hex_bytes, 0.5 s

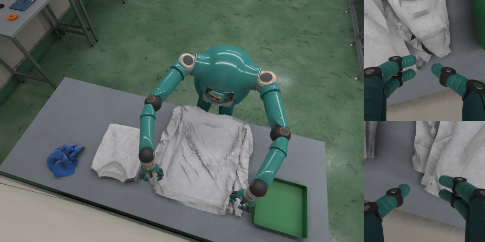R -150 1132 248, 2 97 -23, 97 3 23, 42, tips 0 -30 146, 12 29 147, -12 29 147. L 297 1133 116, -16 97 -17, 69 -1 -72, 21, tips 0 18 143, 12 -19 145, -12 -21 145. Base. Camera 1218, 1 88 47, 100 -1 0

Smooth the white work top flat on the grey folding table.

78183188C83374DC4AAFC8008008008007EF8018008008007AE8078827FF7753C6D348007E380F80083380C800846804800800800
